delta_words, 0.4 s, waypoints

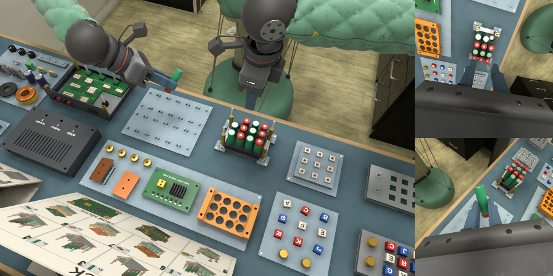R -101 563 501, 74 67 6, 37 -34 -86, 17. L 93 510 408, 0 100 -1, 37 1 93, 32. Base. Camera 698, -1 86 52, 100 1 0

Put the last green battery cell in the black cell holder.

R right 66 up 10 near 32 tipaway 8 cw 14 tipright 19 close 17 L left 9 up 6 away 4 B500500500
